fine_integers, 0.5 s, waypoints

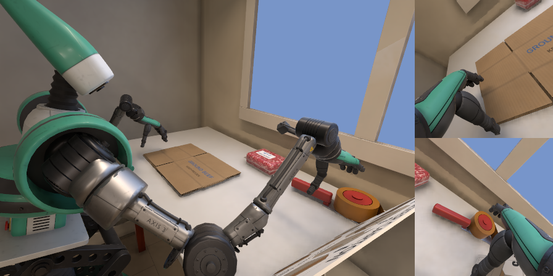R 619 -481 124, 16 -3 -99, 98 -15 16, 96, tips 14 -34 108, 21 127 110, 4 128 111, -12 127 108, -29 121 88. L 440 215 76, 0 0 -100, -100 0 0, 96, tips 15 12 123, 21 -106 124, 4 -106 125, -13 -107 122, -28 -104 102. Base. Camera 39 -647 435, 61 72 -34, 77 -64 1
61867,-48052,12388,22892,19625,1510,9600,1445,-3447,10806,2082,12685,10955,377,12772,11062,-1213,12749,10773,-2947,12095,8829,43965,21513,7586,22196,-22211,-30,9600,1504,1200,12308,2111,-10568,12423,401,-10622,12529,-1256,-10689,12155,-2816,-10438,10222,0,0,0

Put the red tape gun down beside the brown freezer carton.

72015,-52520,10370,22901,19617,1508,9600,1489,-2781,11281,2078,12166,11326,379,12302,11351,-1216,12436,11017,-2948,12006,8892,44004,21511,7523,22192,-22206,-41,9600,1504,1200,12308,2111,-10568,12423,401,-10622,12529,-1256,-10690,12155,-2816,-10438,10222,-4,-3,2
